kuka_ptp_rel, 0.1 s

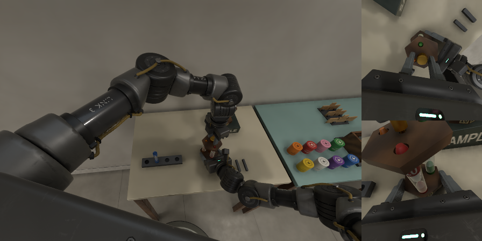R joints 44 21 -111 85 33 -37 -118, 528 -30 18, 74 45 -50, 52 -86 0, 83. L joints 84 -9 -109 63 -71 3 -67, 535 -25 141, 0 0 -100, -77 -64 0, 34. Torso joints 915. Base. Head 15 51. Camera 124 19 755, 61 16 -78, 25 -97 0

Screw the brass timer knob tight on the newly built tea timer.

R: PTP_REL {A1 0.06, A2 0.04, A3 0.02, A4 0.18, A5 -0.02, A6 -0.13, A7 -0.05}
R: GRIP(76.9)
L: PTP_REL {A1 0.57, A2 0.11, A3 -0.98, A4 0.83, A5 0.95, A6 0.73, A7 12.27}
SET_torso({t1 -0.8})
